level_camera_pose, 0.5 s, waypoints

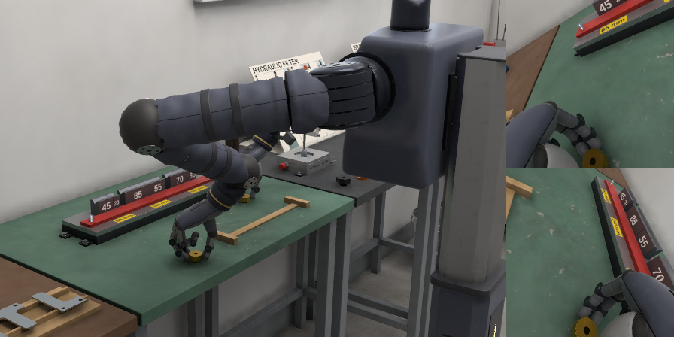R -14 670 1844, 0 100 0, -92 0 -39, 26, tips 15 23 125, 23 65 126, 6 64 125, -10 40 66, -22 40 59. L -115 671 1479, 0 100 0, 99 0 -13, 25, tips 15 -25 124, 24 -64 125, 6 -65 125, -10 -40 66, -21 -39 59. Base. Camera 689, 0 31 95, 100 -1 0
R497668711500600500408500461026t500500500i500500500m500500500r500500500l500500500 L471668620500600500599500487025t500500500i500500500m500500500r500500500l500500500 B500500500

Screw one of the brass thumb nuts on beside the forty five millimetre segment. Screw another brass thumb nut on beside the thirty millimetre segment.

R497667712500600500412500452009t500512498i500493499m501497499r500500495l501500497 L470667620500600500600500492008t502486497i499506499m500507498r500500496l501499496 B500500499
